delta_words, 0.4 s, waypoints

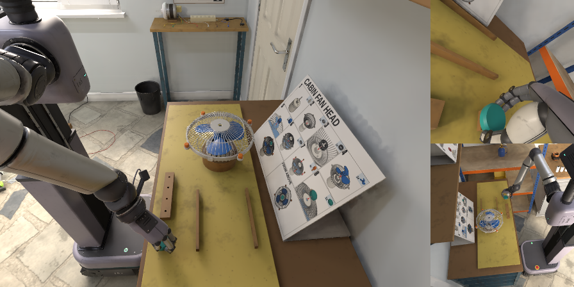R -128 586 255, 0 100 -1, 85 0 -53, 38, tips 13 12 104, 20 63 105, 5 63 105, -8 35 49. Base. Camera 630, 1 69 72, 100 -1 0

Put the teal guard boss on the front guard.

R right 15 up 60 away 29 tipaway 0 close 15t500508499i499496499m500496499r500501499 B500500500
